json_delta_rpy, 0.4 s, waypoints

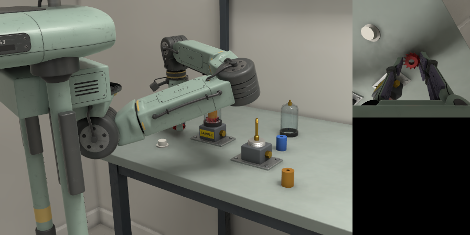R 589 207 41, 1 0 -100, 47 89 1, 40. Base. Camera -176 -1008 511, 50 81 -30, 84 -54 -4

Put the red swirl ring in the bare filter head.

{"arm": {"position": {"x": -43.4, "y": -142.7, "z": 72.6}, "rotation": {"roll": -0.1, "pitch": 0.2, "yaw": 0.0}, "grip": 0.29}, "base": {"forward": -0.3, "left": 0.0, "turn_left": 0.0}}
